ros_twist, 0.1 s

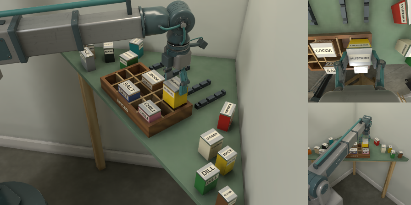R 743 209 120, 0 0 -100, 69 -72 0, 59. Camera 782 -543 711, -11 74 -66, 99 14 0

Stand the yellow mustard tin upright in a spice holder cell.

twist: {linear: {x: 0.008, y: -0.010, z: -0.014}, angular: {x: 0.00, y: 0.00, z: 0.00}}
gripper: {position: 0.049}
